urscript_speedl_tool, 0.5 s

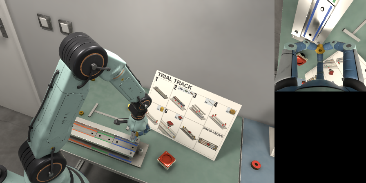R 50 921 615, 0 100 0, 35 0 94, 19, tips 0 -18 132, 15 8 132, -14 8 132. Base. Camera 1011, 4 71 70, 100 -6 0

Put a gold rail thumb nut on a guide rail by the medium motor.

speedl(in_tool([-0.008, -0.004, 0.008, 0.00, 0.00, 0.00]), a=5)
rq_move(248)
set_thumb([0.000, 0.000, 0.000])
set_index([0.000, 0.000, 0.000])
set_middle([0.000, 0.000, 0.000])
set_base([0.000, 0.000, 0.000])
